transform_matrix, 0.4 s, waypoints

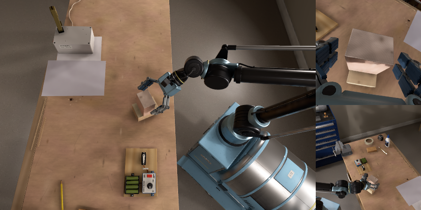R 657 365 115, 26 75 -61, 94 -33 0, 119. Camera 409 657 938, 22 -35 -91, -71 -70 9
matrix: 0.204 0.944 0.258 0.657 0.577 -0.329 0.747 0.365 0.791 -0.004 -0.612 0.115; gripper: 0.119

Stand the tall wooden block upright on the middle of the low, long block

matrix: 0.208 0.942 0.265 0.643 0.573 -0.337 0.747 0.322 0.793 -0.004 -0.609 0.165; gripper: 0.120
